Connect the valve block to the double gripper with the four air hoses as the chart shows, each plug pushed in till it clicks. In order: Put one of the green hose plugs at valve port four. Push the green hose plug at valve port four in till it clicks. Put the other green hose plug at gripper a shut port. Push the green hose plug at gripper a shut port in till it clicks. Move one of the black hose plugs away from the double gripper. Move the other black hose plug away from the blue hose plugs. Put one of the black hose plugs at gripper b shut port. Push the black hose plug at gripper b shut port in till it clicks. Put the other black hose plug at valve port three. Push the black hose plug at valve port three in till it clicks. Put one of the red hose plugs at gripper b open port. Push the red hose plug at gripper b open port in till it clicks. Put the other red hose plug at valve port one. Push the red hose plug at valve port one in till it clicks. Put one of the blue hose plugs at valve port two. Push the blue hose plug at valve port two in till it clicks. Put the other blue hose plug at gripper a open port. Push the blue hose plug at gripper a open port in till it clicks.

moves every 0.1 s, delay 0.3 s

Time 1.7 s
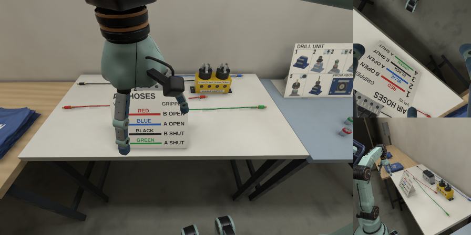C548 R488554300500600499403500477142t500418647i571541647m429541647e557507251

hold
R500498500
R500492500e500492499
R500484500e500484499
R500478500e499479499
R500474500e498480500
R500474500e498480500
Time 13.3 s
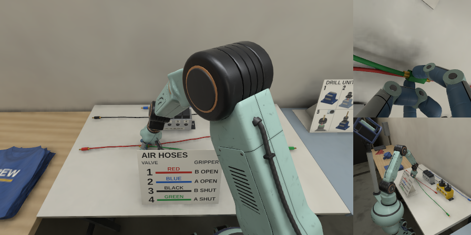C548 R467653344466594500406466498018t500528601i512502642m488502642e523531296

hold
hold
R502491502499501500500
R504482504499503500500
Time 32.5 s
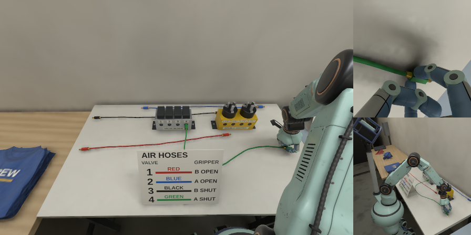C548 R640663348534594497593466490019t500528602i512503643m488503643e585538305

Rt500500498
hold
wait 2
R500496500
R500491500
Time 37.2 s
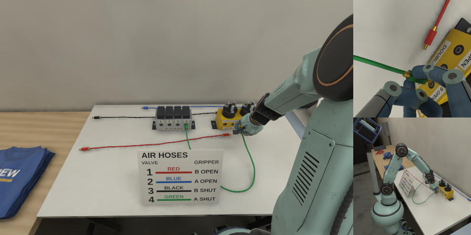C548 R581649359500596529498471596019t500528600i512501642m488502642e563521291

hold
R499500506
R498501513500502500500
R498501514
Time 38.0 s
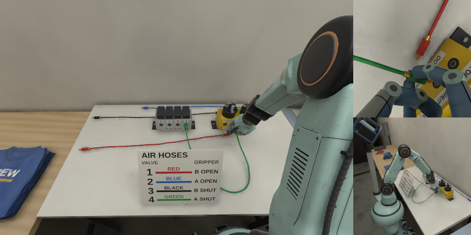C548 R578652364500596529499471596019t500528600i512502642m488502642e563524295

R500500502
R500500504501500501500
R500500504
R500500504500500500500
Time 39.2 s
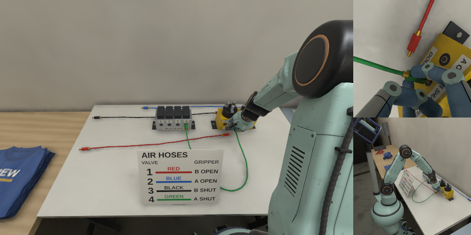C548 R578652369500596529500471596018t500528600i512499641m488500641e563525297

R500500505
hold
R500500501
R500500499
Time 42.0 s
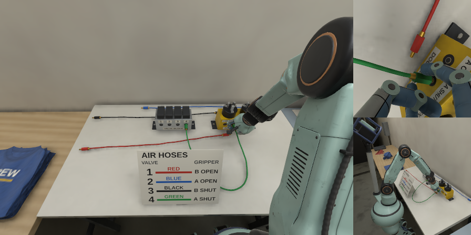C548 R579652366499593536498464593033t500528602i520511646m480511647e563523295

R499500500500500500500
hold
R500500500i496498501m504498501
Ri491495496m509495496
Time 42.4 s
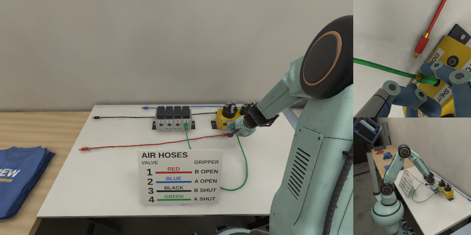C548 R579652364499593537498463593033t500528602i520511646m480511647e563523294

Ri491495496m509495496
Ri491495496m509495496
Ri491496495m509495495
Ri491496495m509495495
Ri491496495m509496495
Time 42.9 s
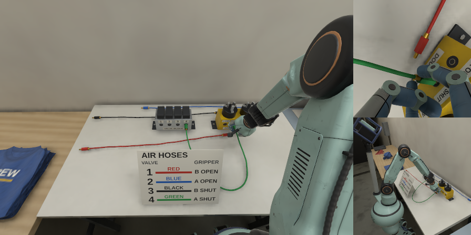C548 R579652364499593537498463593021t500528602i513507643m488507644e563523294

Ri491497495m509496495
Rt500499499m509497495
hold
Rt500499499
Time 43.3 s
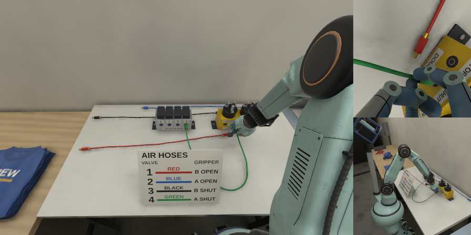C548 R579652364499593537498463593016t500528602i510505642m491504642e563523294

Rt500500498
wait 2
R500499502
R499499505
R499499507
R499499508
R500498509
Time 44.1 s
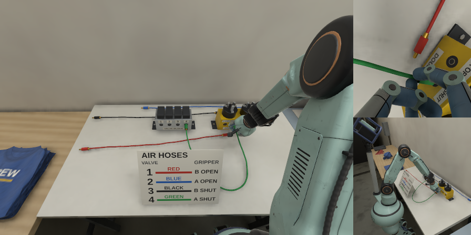C548 R579652365499593537498463593015t500528600i510503642m491503642e563523295

R501499509t500499498
R501500509i492505498m508504498
R500500509501500500500i494505499m507506499
R499499510i494507500
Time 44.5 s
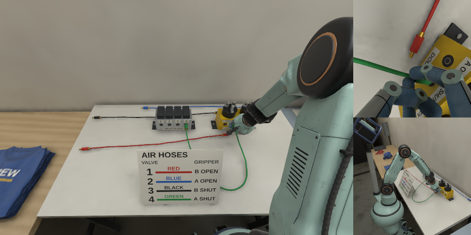C548 R578652367499593537498463593015t500528600i510497640m492497640e563524296

R499499510i495508500m504507500
R500499510t500501501m503508501
R501499510
R502499509
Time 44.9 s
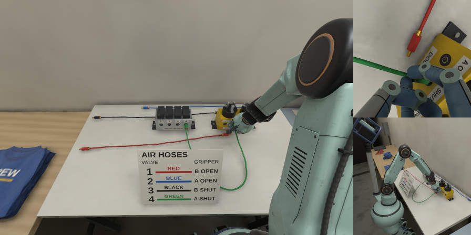C548 R578652369499593537498463593016t500527598i510494639m492494639e563525297

R502500509
Rt500499499
R501500506
R501500502m503506501
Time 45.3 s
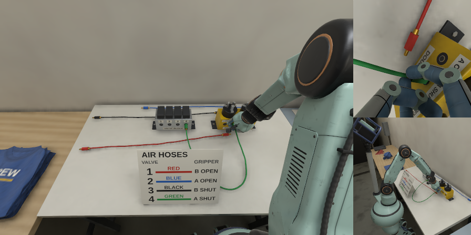C548 R578652370499593537498463593017t500527599i510494638m491494638e563525297

R501500498
R501501495i496506500
R501501493t500501501i495503499m504502499
R501501495
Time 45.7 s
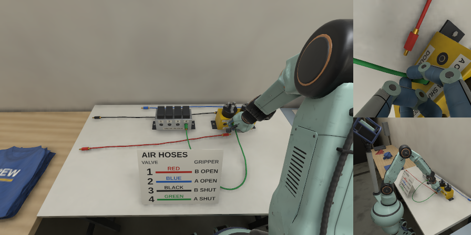C548 R578652369499593537498463593015t500526598i510496639m491495639e563524296

R500501496
hold
hold
Rt500499499i495500498m503500499
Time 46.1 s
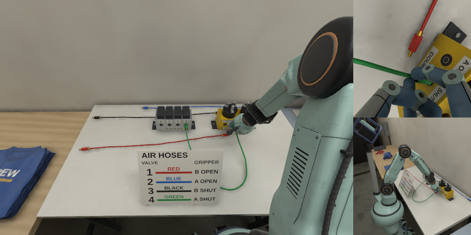C548 R578652367499593538497462593015t500527599i510502641m491500641e563524295

Ri496502499m503502499
Ri504502500m496502500
hold
Ri505500499m495501499
Ri504502499m496502499
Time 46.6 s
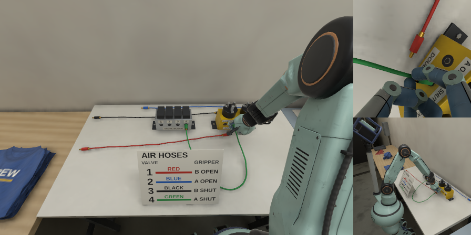C548 R578652366499593537498462593014t500527598i510503641m491502641e563524295

Rt500501501i506506503m494506503
Rt500501502i507508504m493508504
Rt500501502m493507504
Rt500501502i504504503m495505503
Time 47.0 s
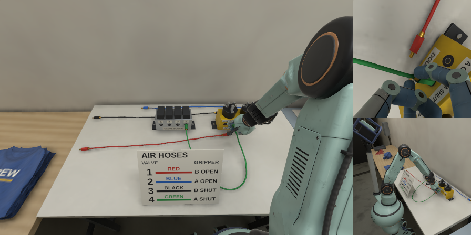C548 R578652366499593537498462593021t500526598i515504640m486503640e563524295

Ri503502502
Rt500499498i502502502m498502502
Rt500499499
Rt500499498m499501501
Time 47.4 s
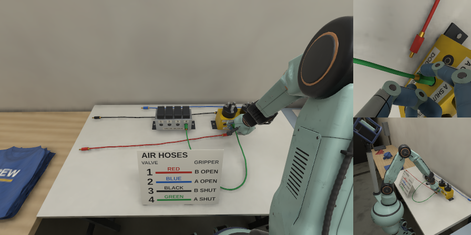C548 R578652366499593538498462593035t500528601i522512645m479512645e563524295

hold
R500498500t500501502
R500490500
R499482500500501500500t500501503
R498478500499503500500t500501502
R498478500499505500500
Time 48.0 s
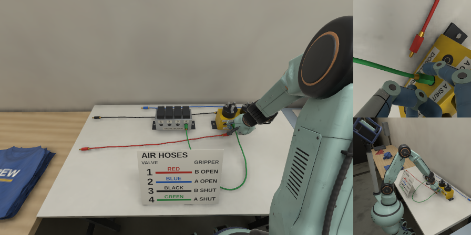C548 R578650366499593537498463593037t500528600i523513646m477513646e563523294

R499478500499506500500
R498478500498506501500
R498476500498506501500
R498474501498507500500
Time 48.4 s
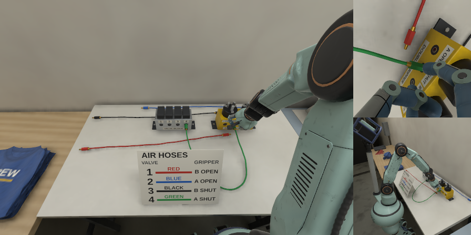C548 R578641366501593536503464593038t500529602i523513646m477513646e561519287

R498474501498507500500
R498472501497508500500
R496463505497510501500
R493455512496512501500
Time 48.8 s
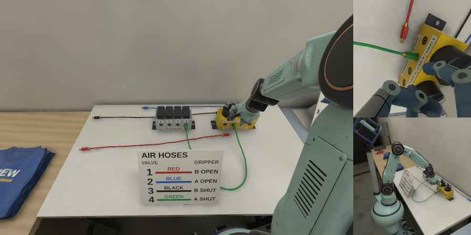C548 R577630366504594533513466593038t500529602i523513646m477513646e558515281

R490460525496514501500
R487472538496515502500
R485490547496514502500
R485502551496514502500
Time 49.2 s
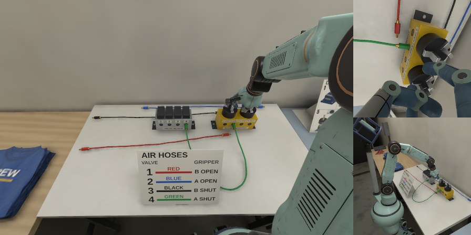C548 R574613371509596527530471591038t500529602i523513646m477513646e556514279

R485509552496514502500
R485513549497514502500
R485523544498514502500
R487533537498514503500
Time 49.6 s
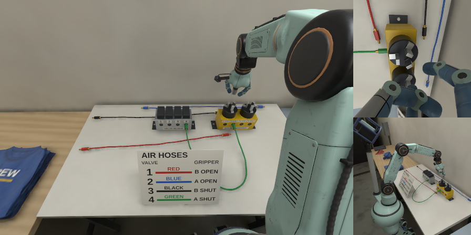C548 R568611392511598518549479584038t500529602i523513646m477513646e555525298

R491542524498514503500
R494550513498514503500
R496553506499513503500
R497550503499513503500
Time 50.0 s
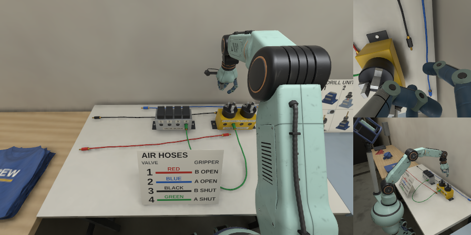C548 R562624407511599511567485573038t500529602i523513646m477513646e554543316

R498542502499511503500
R499534501499508503500
R499524500500505502500
R499517500500502500500
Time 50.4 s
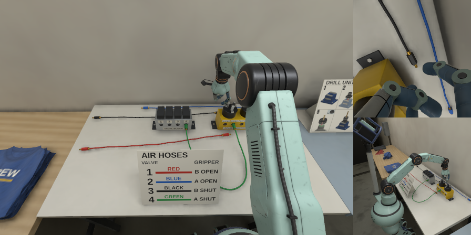C548 R561646409508599506580490559038t500529602i523513646m477513646e554555324

R499510500
hold
hold
hold
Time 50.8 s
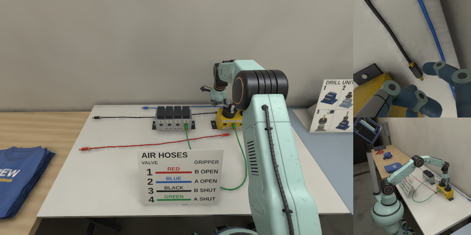C548 R560654409508600505583491555038t500529602i523513646m477513646e554559326

R503506498504504495500
R505513496507507490500
R502516496507506489500
R500516498505505491500
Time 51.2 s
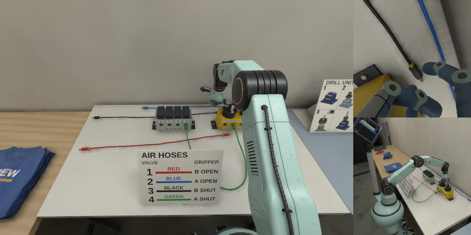C548 R561655409511599507584487553038t500529602i523513646m477513646e553558325

R500513499503503495500
R500511499
R500506500
hold
